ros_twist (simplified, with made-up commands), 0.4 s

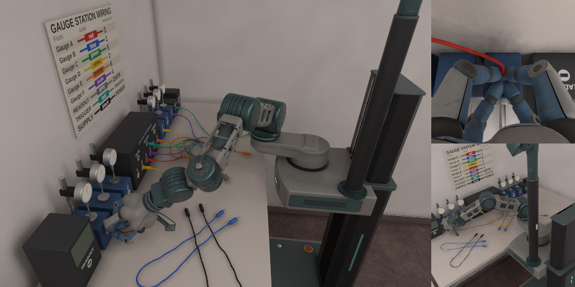R 648 400 923, 75 1 -67, 46 71 53, 7, tips 0 -17 155, 16 0 155, 0 9 152, -9 0 152. Base. Camera 287 956 1566, 11 -85 -52, -99 -13 0

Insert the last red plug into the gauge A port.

twist: {linear: {x: 0.022, y: -0.003, z: -0.002}, angular: {x: 0.00, y: -0.01, z: -0.01}}
gripper: {position: 0.000}
thumb: {thumb_x: 0.000, thumb_y: 0.000, thumb_z: 0.000}
index: {index_x: 0.000, index_y: 0.000, index_z: 0.000}
middle: {middle_x: 0.000, middle_y: 0.000, middle_z: 0.000}
ring: {ring_x: 0.000, ring_y: 0.000, ring_z: 0.000}
cmd_vel: {linear: {x: 0.000, y: 0.000}, angular: {z: 0.000}}
